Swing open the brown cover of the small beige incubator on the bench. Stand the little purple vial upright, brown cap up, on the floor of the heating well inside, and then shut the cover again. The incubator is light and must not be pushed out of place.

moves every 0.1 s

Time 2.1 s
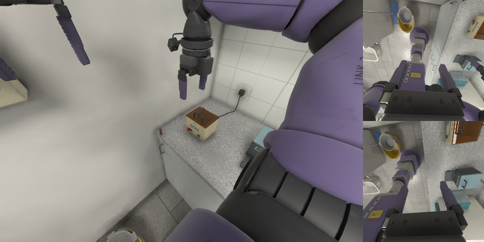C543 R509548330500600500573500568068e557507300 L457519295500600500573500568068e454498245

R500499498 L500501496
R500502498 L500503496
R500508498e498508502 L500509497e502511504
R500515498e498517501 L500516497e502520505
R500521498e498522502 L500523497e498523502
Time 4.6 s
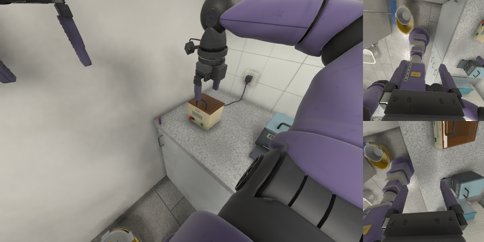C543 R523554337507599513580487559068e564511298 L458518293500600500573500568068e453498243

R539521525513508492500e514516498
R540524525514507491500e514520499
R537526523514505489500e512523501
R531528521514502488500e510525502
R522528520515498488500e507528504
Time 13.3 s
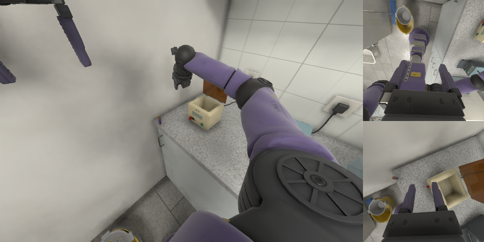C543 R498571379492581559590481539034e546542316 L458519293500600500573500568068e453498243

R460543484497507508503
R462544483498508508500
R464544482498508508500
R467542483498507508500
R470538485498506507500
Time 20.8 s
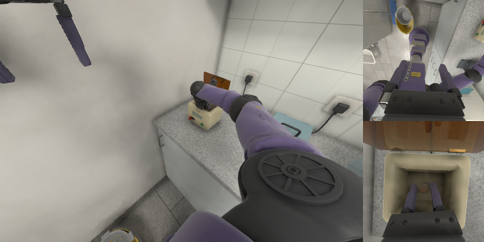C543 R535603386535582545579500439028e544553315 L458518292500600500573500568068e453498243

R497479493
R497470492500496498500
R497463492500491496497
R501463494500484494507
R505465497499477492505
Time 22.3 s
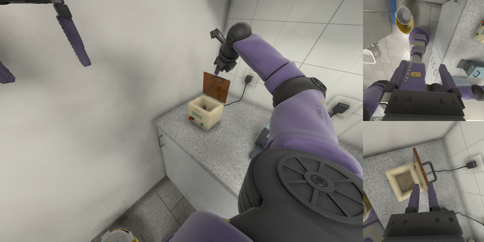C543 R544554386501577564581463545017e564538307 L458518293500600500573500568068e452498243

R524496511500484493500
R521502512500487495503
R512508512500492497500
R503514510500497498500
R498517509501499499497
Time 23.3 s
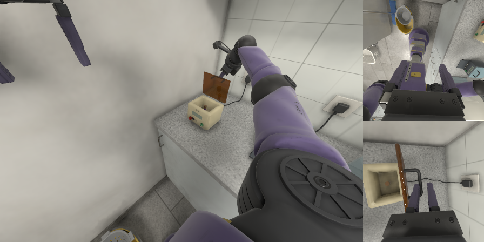C543 R551564398493578563567457561016e553539313 L458518292500600500573500568068e452498242

hold
hold
hold
hold
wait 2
R499499495
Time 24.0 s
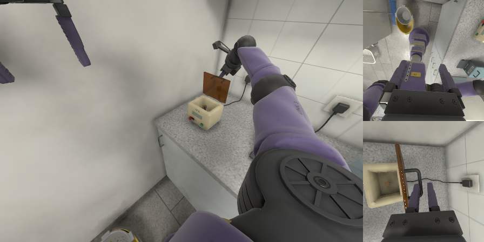C543 R551564398493578563567457561016e553539313 L458518292500600500573500568068e452498242

hold
R499499495
hold
hold
R498500495500500499500
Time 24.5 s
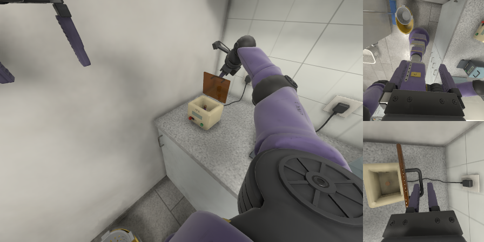C543 R551564398493578563567457561016e554539313 L458518292500600500573500568068e452498242

R496502493500500498500
R497503494
R498503498
R499506502
R498509504
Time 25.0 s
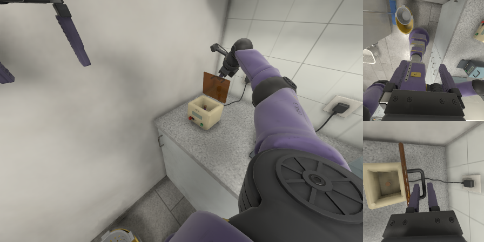C543 R550566399494578563566456561016e554540313 L458518292500600500573500568068e452498243

R499506502
R499502499501501499495
R497499495502501498500
R495498491502500498500
R489498486504500497500
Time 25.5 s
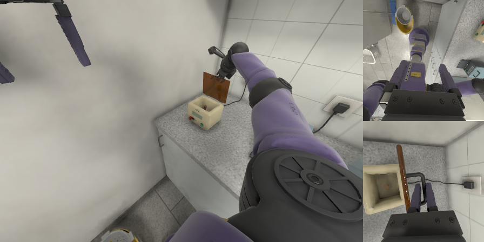C543 R549568399497577564565453560011e554541313 L458518292500600500573500568068e452498242

R484499482506500494500
R480503478506500492500
R476507477507500492500
R476511477508499492500
R478514478508499492503
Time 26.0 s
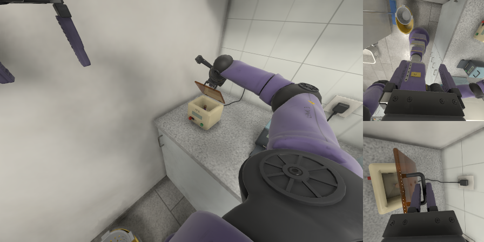C543 R537571389507567574557437552011e565542306 L458518293500600500573500568068e452498243

R480518480508499492500
R482520482508500492500
R486519486507500493497
R490515490505500494500
R494512493503500496500
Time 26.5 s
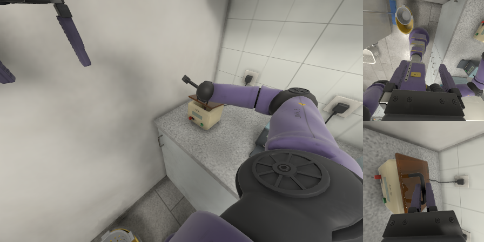C543 R529581381516555582547423543009e564545307 L458518293500600500573500568068e453498243

R497508494503500497500
R498506495e496501503
R498504497501500498500
R499502498
R500502498501500499503
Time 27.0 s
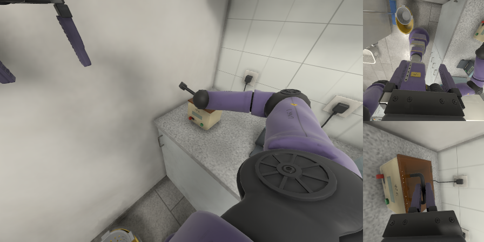C543 R527585380518552584544419540009e563546308 L458518293500600500573500568068e452498243

R500501498501500500503
R500500497500500500503
R500500497500500499497
R500500498
R499500498
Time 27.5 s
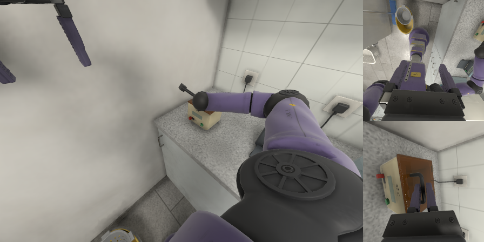C543 R527586380519551584543419540008e562546308 L458518293500600500573500568068e452498243

R499500498501500500500
R500500498501500500497
R500500498
hold
R500500498
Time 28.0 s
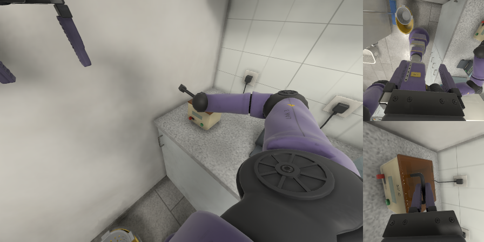C543 R527587380519550585543418539007e562547308 L458518293500600500573500568068e453498243

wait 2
R500500498500499499515
R499499497500499499517
R498495491
R497490483500500500519
R496483475
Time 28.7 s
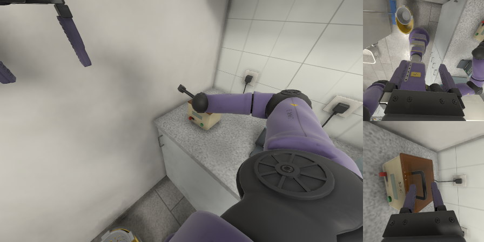C543 R526585376519550585542418539037e563546307 L458518293500600500573500568068e452498243

R494477469500500500522
R493473467
R493473468500500500516
R495479475
R497486483
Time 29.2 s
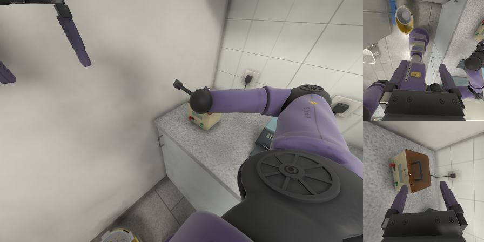C543 R523572360518550585542418539068e567542305 L458518293500600500573500568068e453498243

R499492491
hold
hold
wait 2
R500499499
R500499500
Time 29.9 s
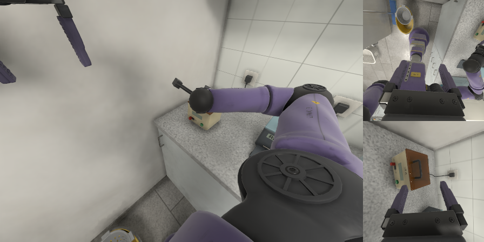C543 R522571359518550585542418539068e568541304 L458518293500600500573500568068e453498243

hold
hold
hold
hold
hold
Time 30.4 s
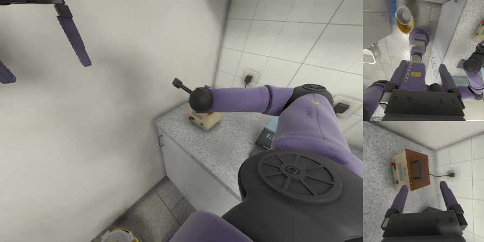C543 R522571359518550585542418539068e568541305 L458518293500600500573500568068e453498243

hold
hold
hold
hold
hold
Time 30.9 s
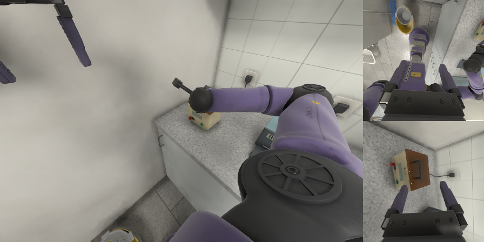C543 R522571359518550585542418539068e568541305 L458518293500600500573500568068e453498243

done
